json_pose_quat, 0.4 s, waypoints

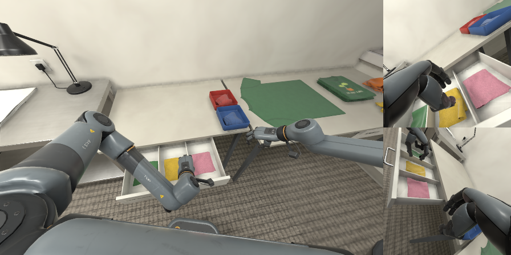R 508 -269 939, 15 -3 -99, 43 90 4, 32, tips 16 23 123, 26 72 125, 6 72 125, -13 40 67. L 396 47 851, 24 -1 -97, -93 -29 -22, 31, tips 17 -23 123, 26 -70 125, 6 -70 125, -13 -40 67. Base. Head 6 50. Camera 127 8 1486, 64 7 -77, 10 -99 0
{"right": {"position": [0.508, -0.269, 0.939], "rotation": [0.074, 0.222, 0.972, 0.003], "gripper": 0.032, "thumb": [0.016, 0.023, 0.123], "index": [0.026, 0.072, 0.125], "middle": [0.006, 0.072, 0.125], "ring": [-0.013, 0.040, 0.067]}, "left": {"position": [0.396, 0.047, 0.851], "rotation": [0.065, -0.796, 0.594, -0.099], "gripper": 0.031, "thumb": [0.017, -0.023, 0.123], "index": [0.026, -0.070, 0.125], "middle": [0.006, -0.070, 0.125], "ring": [-0.013, -0.040, 0.067]}, "base": [0.000, 0.000, 0.000], "head": [0.104, 0.874]}

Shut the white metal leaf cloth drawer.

{"right": {"thumb": [0.017, 0.022, 0.123], "index": [0.026, 0.071, 0.125], "middle": [0.006, 0.071, 0.124]}, "left": {"position": [0.253, 0.095, 0.815], "rotation": [0.165, -0.768, 0.587, -0.199], "index": [0.025, -0.070, 0.124], "ring": [-0.013, -0.040, 0.066]}}
